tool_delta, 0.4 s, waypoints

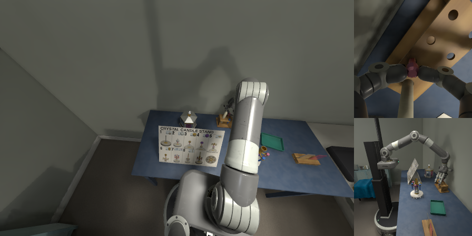R 452 802 634, 0 100 0, 49 0 -87, 13, tips 0 -20 157, 30 103 173, 0 16 159, -30 108 171. Base. Camera 905, 0 80 60, 100 0 0

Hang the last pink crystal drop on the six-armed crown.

R497506438500500496487t500509496i500496502m500484492r500500500 B500500500
